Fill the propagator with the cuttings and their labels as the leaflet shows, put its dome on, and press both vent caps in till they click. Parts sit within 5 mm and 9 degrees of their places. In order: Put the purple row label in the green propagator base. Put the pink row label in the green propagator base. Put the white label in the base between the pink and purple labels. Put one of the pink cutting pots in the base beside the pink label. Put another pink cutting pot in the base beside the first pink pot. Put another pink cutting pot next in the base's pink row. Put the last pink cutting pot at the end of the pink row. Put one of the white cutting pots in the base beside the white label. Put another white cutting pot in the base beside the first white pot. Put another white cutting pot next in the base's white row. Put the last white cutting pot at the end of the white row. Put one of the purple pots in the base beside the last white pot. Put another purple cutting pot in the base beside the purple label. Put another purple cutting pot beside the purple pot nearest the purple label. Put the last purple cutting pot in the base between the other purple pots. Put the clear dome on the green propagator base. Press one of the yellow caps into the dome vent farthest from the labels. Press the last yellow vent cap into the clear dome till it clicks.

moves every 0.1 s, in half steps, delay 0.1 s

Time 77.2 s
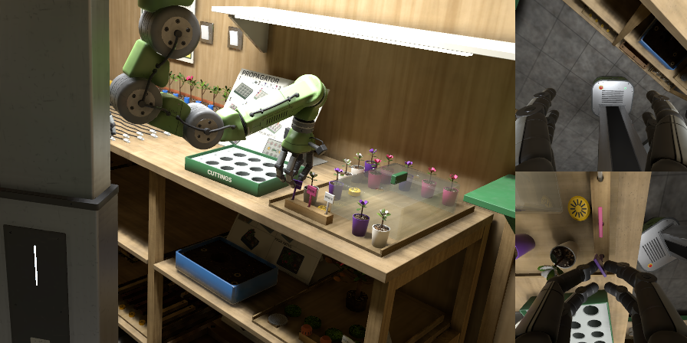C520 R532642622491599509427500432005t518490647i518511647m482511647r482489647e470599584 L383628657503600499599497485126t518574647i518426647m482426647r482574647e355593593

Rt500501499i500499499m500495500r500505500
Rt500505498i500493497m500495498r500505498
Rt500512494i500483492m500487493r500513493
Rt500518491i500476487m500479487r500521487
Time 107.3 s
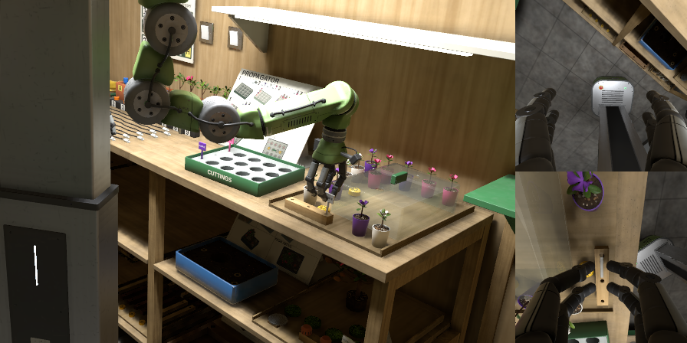C520 R551642602495600504427499432016t518484646i518516646m482516646r482484646e481593581 L383628657503600499599497485126t518574647i518426647m482426647r482574647e355593593

hold
Rt500503500i500498500m500498500r500502500
Rt500505500i500496500m500496500r500504500
Rm500496500r500504500
Rt500505500i500496500m500495500r500504500
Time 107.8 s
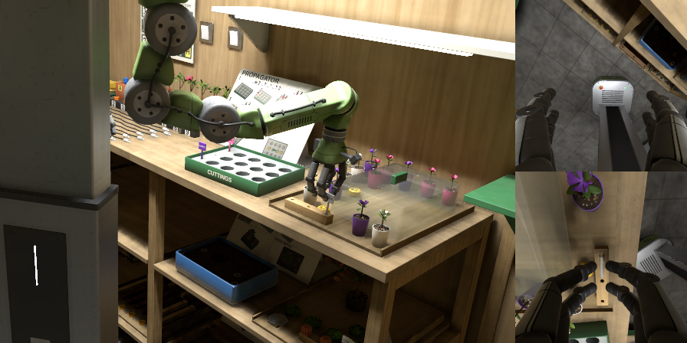C520 R551642601495600504427499432010t518488646i518513646m482514646r482486646e481593581 L383628657503600499599497485126t518574647i518426647m482426647r482574647e355593593

Rt500505500i500496500m500495500r500504500
Rt500505500i500496500m500495500r500504500
Rt500505500i500496500m500495500r500505500
Rt500499500i500501500m500495500r500505500
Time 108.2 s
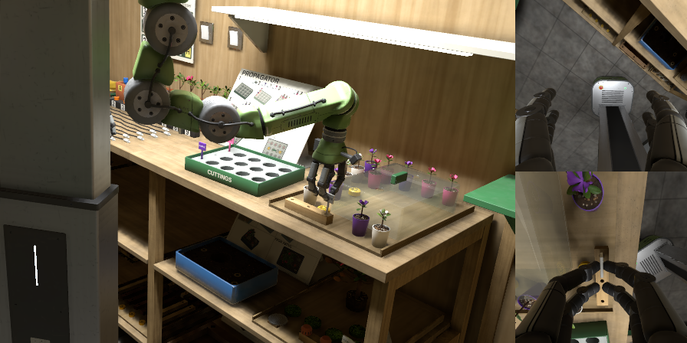C520 R551642601495600504427499432002t518493647i518510647m482508647r482491646e481593581 L383628657503600499599497485126t518574647i518426647m482426647r482574647e355593593

Rr500505500
Rt500508497i500490496m500492496r500508496
Rt500515493i500480491m500483490r500516490
Rt500518491i500475487m500477486r500523486
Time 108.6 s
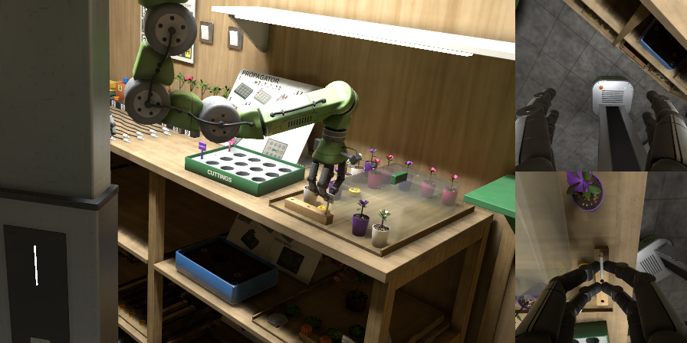C520 R551642601495600504427499432000t518494647i518510646m482506647r482494646e481593581 L383628657503600499599497485126t518574647i518426647m482426647r482574647e355593593

Ri500475487r500522487
hold
R498486498
R498472498
R500456498
R498446502
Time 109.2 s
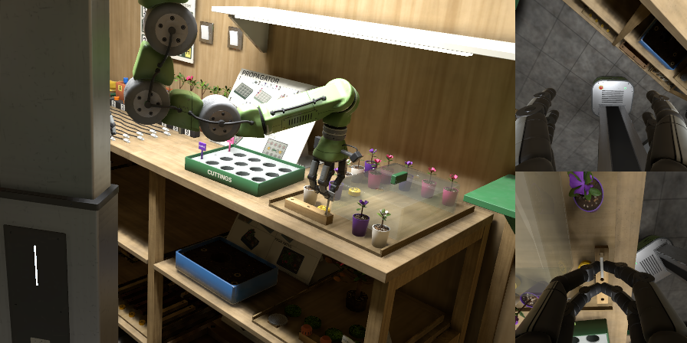C520 R551640601495600504427499431000t518495646i518509646m482504646r482494645e481592581 L383628657503600499599497485126t518574647i518426647m482426647r482574647e355593593

R480450522
R460464544
R443480559e468506512
R437490565500498500500e464516512 Le500498500
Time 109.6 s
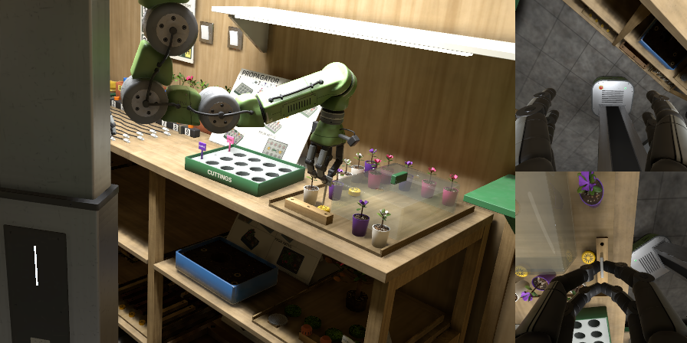C520 R548631606496600504427500432000t518495646i518509646m482504646r482494645e479588583 L383628657503600499599497485126t518574647i518426647m482426647r482574647e355593593

R435498565500498500500
R437498565500498500500
R437500567500498500500
R437502567500498500500
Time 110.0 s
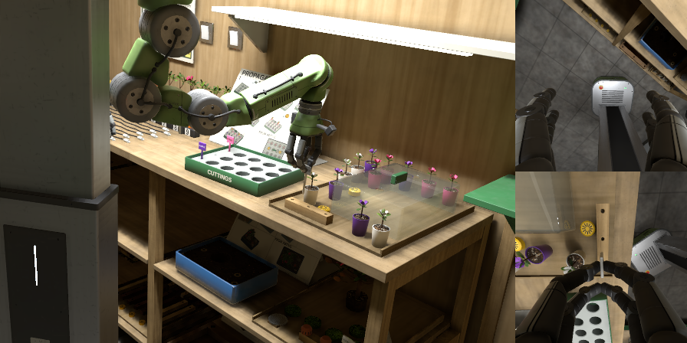C520 R535630619497600503428500431000t518495646i518509646m482504646r482494645e472591585 L383628657503600499599497484126t518574647i518426647m482426647r482574647e355593593

R439502569500498500500
R441500569500498500500
R443498569500498500500
R445498569500498500500
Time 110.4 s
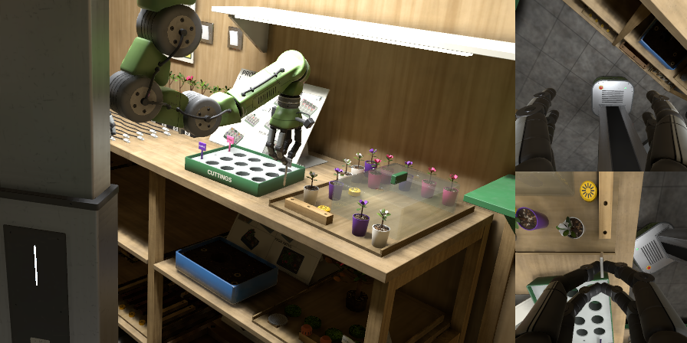C520 R523630634498600502429500430000t518495646i518509646m482504646r482494645e468592587 L383628657503600499599497484126t518574647i518426647m482426647r482574647e355593593

R447498571500496500500
R449500571
R451502572500498500500
R451500572e500496534
